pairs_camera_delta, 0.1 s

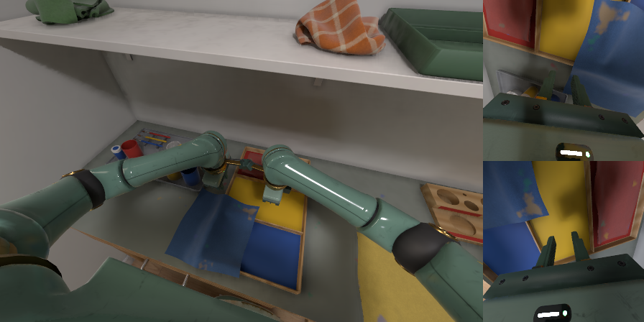R 101 108 590, 6 48 88, 29 -85 44, 31. L -65 70 624, 7 48 87, -29 85 -44, 31. Base. Head 17 49. Camera 615, 0 -66 -75

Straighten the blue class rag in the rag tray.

R: position x=-39 y=+24 z=-26 rotation rx=-5.0 ry=-1.1 rz=+1.0 grip=+4 | L: position x=-38 y=+24 z=-27 rotation rx=-5.0 ry=-1.5 rz=+1.3 grip=+4 | base forward=+0 left=+0 turn_left=+0.0 | head pan=-0.2 tilt=+0.0
